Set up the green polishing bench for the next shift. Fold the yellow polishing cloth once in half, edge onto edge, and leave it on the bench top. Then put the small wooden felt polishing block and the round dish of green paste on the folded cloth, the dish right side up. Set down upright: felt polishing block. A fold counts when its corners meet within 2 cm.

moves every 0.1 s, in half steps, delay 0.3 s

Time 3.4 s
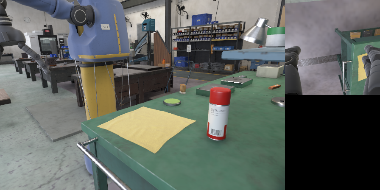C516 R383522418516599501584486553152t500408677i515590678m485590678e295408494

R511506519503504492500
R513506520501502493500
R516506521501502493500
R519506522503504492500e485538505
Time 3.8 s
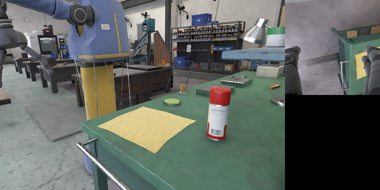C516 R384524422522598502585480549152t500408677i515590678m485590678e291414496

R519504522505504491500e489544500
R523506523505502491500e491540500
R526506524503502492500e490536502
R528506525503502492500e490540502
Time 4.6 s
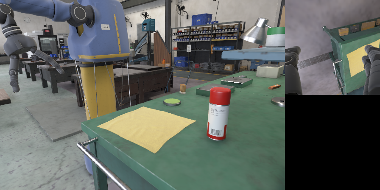C516 R394528430533594505584468545152t500408677i515590678m485590678e286427498

R543502527503500492500
R544500526503500492500e508546492
R547500527505498491500
R549498527504498489500
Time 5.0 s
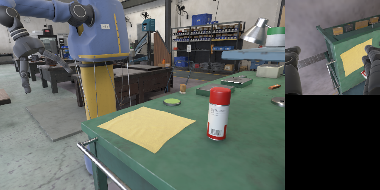C516 R402529435540591508581461543152t500408677i515590678m485590678e286435497

R549498527505500491500
R549496527505500491500
R550498524505498491500
R551500521505498491500e515530485
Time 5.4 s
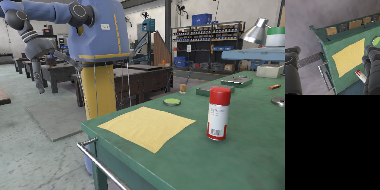C516 R412530440545589511578455543152t500408677i515590678m485590678e287443496

R551504521506500493500e521526482
R558502523508500492500e524526481
R562506523508500492500e528534479
R556510517508502494500e530536478
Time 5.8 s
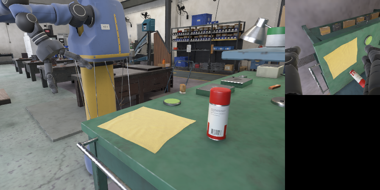C516 R422530444549586514576449542152t500408677i515590678m485590678e290450493

R550510515509502496500e529530481
R549508513507502497500e529522481
R551508512507502497500e531520480
R553508512507502497500e534524478
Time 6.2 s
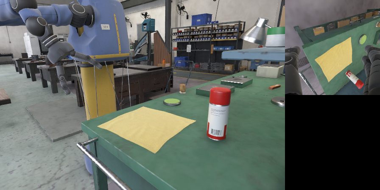C516 R434532447553582519574444537152t500408677i515590678m485590678e297458488

R554508513507500497500e538524477
R554508513508500499500e540516476
R553506512506500499500e540512476
R554504513506500499500e542510475
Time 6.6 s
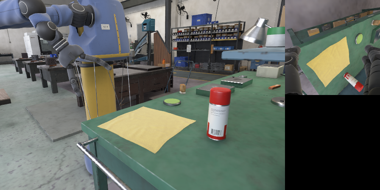C516 R445535449556580523573440533152t500408677i515590678m485590678e305463483

R552500514504500500500e543506474
R553498512504500500500e542506477
R551500512505500502500e544502476
R551500512505500502500e546500475
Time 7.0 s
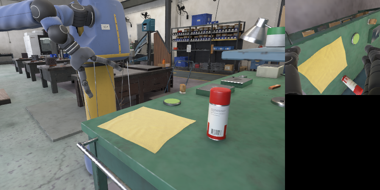C516 R457537451556578528572438530152t500408677i515590678m485590678e314464477

R551496511503500503500e545500478
R551494511e545496478
R549494511502500504500e547488477
R546494510502500504500e547486477
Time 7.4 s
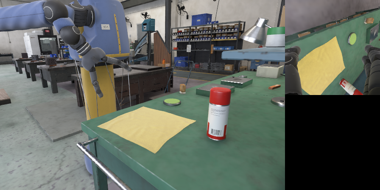C516 R468537453555578531573437527152t500408677i515590678m485590678e324465472

R546492510502498504500e548486479
R543492508500498504500e549482478
R541492508500500504500e548480479
R539492509501500506500e547478482
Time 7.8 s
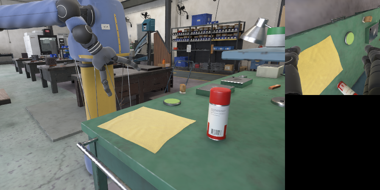C516 R479537455553578533574439526152t500408677i515590678m485590678e334462467

R535492511499498507500e546478484
R533492510497498508500e546474484
R529492511497498508500e546472484
R526492510497498508500e541472489
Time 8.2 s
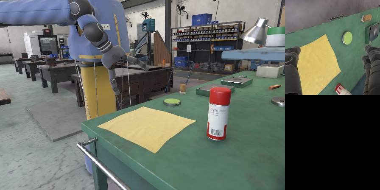C516 R487536456549580534577441527152t500408677i515590678m485590678e344457463

R523492512495498509500e541470489
R518494512493498510500e542470486
R516492512493498510500e539466489
R512494512494498511500e539466494
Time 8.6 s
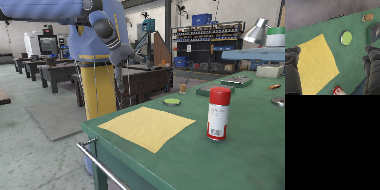C516 R493535457544583533579446529152t500408677i515590678m485590678e353450460

R509494511494498511500e538466492
R507496510492496512500e538466492
R504494509492496512500e536464493
R501494508492498512500e533464494
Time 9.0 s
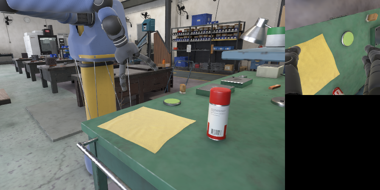C516 R496535459537588531583454532152t500408677i515590678m485590678e361443458

R500492504491498510500e530462498
R499492503491498510500e535464500
R496490502491498510500e533466501
R496490500491498510500e529466501
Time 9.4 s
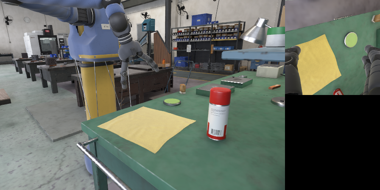C516 R497534460529592527585462536152t500408677i515590678m485590678e368434457

R493492499491500510500e527470501
R493490499491500510500e525466502
R493488499491500510500e528464503
R493486494491500510500e523468503
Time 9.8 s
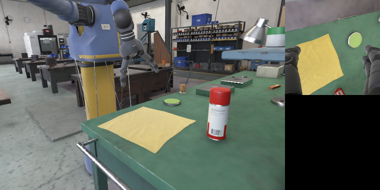C516 R496533459522595522587471539152t500408677i515590678m485590678e373427457

R492488492491500508500e521470504
R491488495491500508500e521472504
R491486495492500508500e519472505
R490488493492500508500e519474505
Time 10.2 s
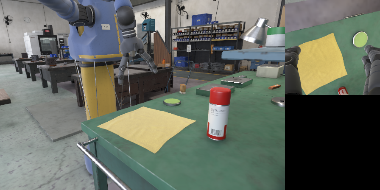C516 R494532458515598516589479540152t500408677i515590678m485590678e377419458

R490488491492500508500e519476505
R492488492492500508500e518474505
R492488492494500507500e518478505
R491486495493502505500e513482505
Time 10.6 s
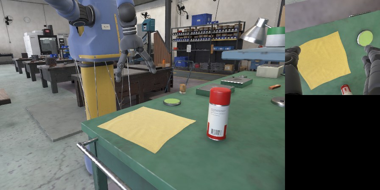C516 R492530456510599511590487541152t500408677i515590678m485590678e381412459

R491486495493502505500e511482504
R491488495493500505500e512486503
R493490494495500504500e512486503
R493490494495500504500e511486504
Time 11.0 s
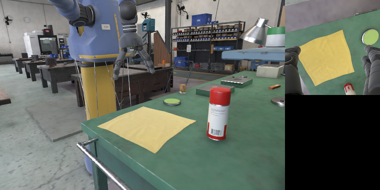C516 R490528454506600506591492541152t500408677i515590678m485590678e383407460

R494488496495502504500e511488504
R493492499495502504500e508492503
R495492498e507496501
R497492499496500502500e507496501
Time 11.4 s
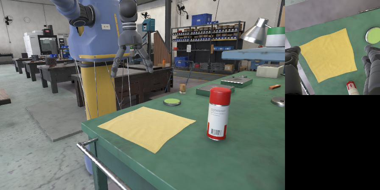C516 R488526452503600503591496541152t500408677i515590678m485590678e385403461

R497492499e507496501
R498494501499500503500
hold
hold
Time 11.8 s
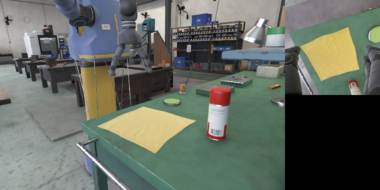C516 R487525451501600500591499540152t500408677i515590678m485590678e385401462

R499496503
hold
hold
hold
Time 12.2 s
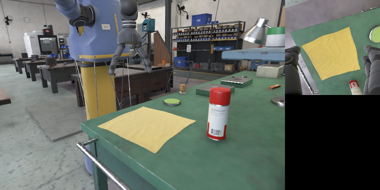C516 R487525450500600500591500540152t500408677i515590678m485590678e386401462

hold
hold
R501496506
R501494506
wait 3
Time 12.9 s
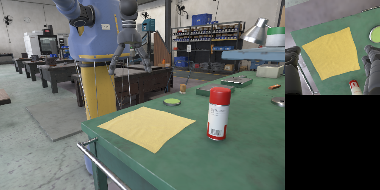C516 R487525451500600500591500540152t500408677i515590678m485590678e386401462

R508508509499502498500t500507500i500494500m500494500
R521520517499506498500t500512500i500488500m500488500
R527530521500508500500t500511500i500489500m500489500
R529532522500508500500t500509499i500490499m500490499
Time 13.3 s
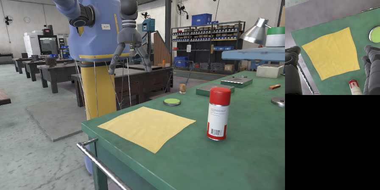C516 R488525451500600500592500540152t500410677i515589678m485589678e386401462

R530532524499508498500t500507500i500489500m500489500
R530530524499510498500t500506500i500489500m500489500e531520497
R528532525499510498500t500506500i500488500m500488500
R528534523499510498500t500507500i500489500m500489500
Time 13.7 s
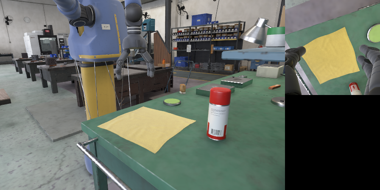C516 R494532455500600500594500534128t500424677i515574678m485574678e393406461

R527536521499510498500t500507500i500489500m500489500
R521538519499510498500t500508500i500488500m500488500
R518536516t500508500i500488500m500488500
R512534512t500509500i500488500m500488500
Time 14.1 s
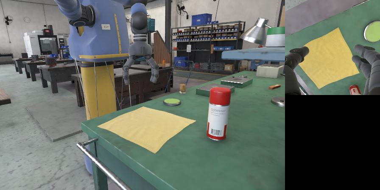C516 R500540459501600500596499527106t500432677i515560678m485560678e400410460

R508532509t500509500i500488500m500488500e514520498
R506532508t500509500i500488500m500488500e514520498
R504534505t500509500i500488500m500488500e512524497
R502534504t500510500i500488500m500488500e505526496
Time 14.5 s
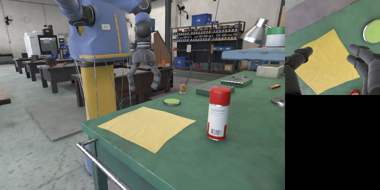C516 R503549461501600500597499524082t500442677i515546678m485546678e404415460

R502532504t500511500i500494500m500494500e505528496
R502528504t500512500i500494500m500494500e507526497
R502514504t500512500i500496500m500496500e504512498
R500502504t500513500
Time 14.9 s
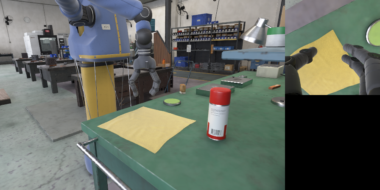C516 R504557462501600500597499524056t500453677i515532678m485532678e407420459

Rt500504499i500496499m500496499
Rt500513496i500489497m500489497
R499500503t500504499i500497499m500497499
R498514501t500512497i500493498m500493498
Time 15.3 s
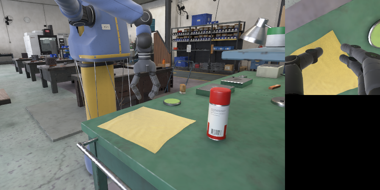C516 R504559462502600500597499524039t500467677i515528678m485528678e407421459

R498530501t500497502i500506502m500506502
R499544503
R499548503500502500500
R496538502e505526498
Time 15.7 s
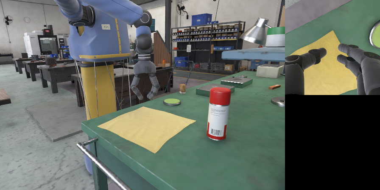C516 R503562462501600500597499524024t500476675i515522676m485522676e408423459

R496526502e504518498
R499516503499500498500e499516498
R500514504e499516498
R499508503
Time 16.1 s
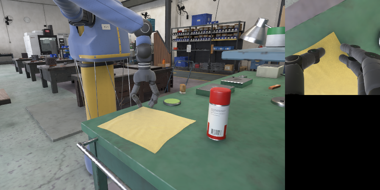C516 R503571461501600500597499524035t500470677i515528678m485528678e409428458

hold
hold
R501500502
R501502502
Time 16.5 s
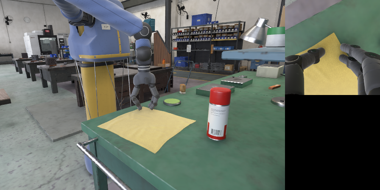C516 R503573462502600500597498524035t500470676i515528678m485528678e409430458

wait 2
Rt500505500i500494500m500494500
hold
Ri500494500
Rt500504501i500494500m500495500
Rt500504501i500494500m500495500
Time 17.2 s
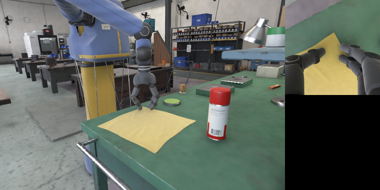C516 R503573461502600500597498524028t500474676i515524678m485524678e410430458

Rt500504500i500494500m500495500
Rt500505500i500494500m500495500
Rt500505500i500494500m500495500
Ri500494500m500495500
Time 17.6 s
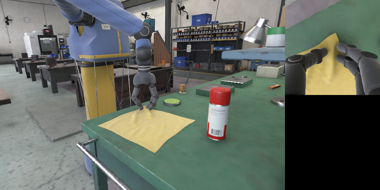C516 R503573461502600500597499524017t500479677i515518678m485519678e410430458

Rt500504500i500494499m500495500
Rt500504500i500494499m500495500
Rt500504501i500494500m500495500
Rt500504501m500495500
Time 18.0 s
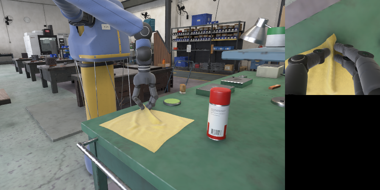C516 R503573461502600500597498524006t500484676i515511678m485513678e410430458

Rt500504500i500495500m500495500
Rt500505500m500495500
Rt500501500i500498499m500497500
Rt500506497i500494497m500495497
